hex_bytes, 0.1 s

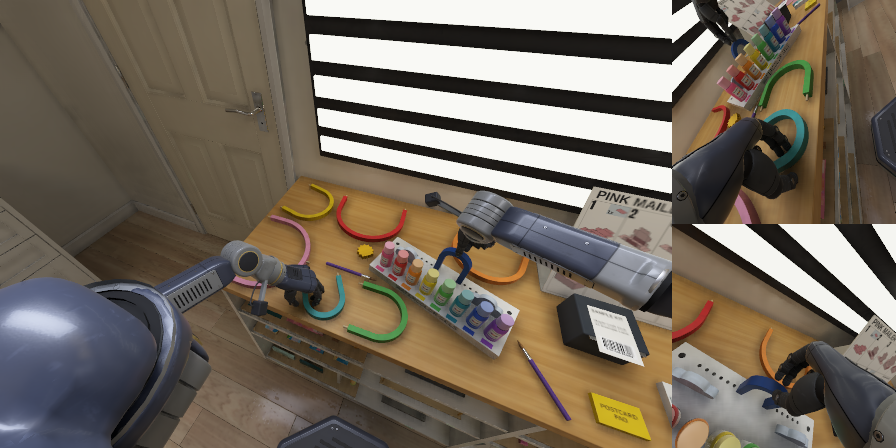R 320 511 408, 1 100 1, 68 -1 73, 12, tips 15 33 125, 23 60 125, 6 59 126, -10 40 66, -22 39 60. L -84 641 332, 0 100 0, -98 0 -21, 31, tips 14 -23 125, 24 -70 126, 6 -69 126, -10 -40 66, -22 -39 60. Base. Camera 656, 0 72 70, 100 0 0

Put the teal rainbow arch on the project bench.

800800800800800800FFF7FF7D980C80181C80980082280C8008008008008008008007FE7C3800800800A5580180D7FE800800800800800800800800800800800800800800800
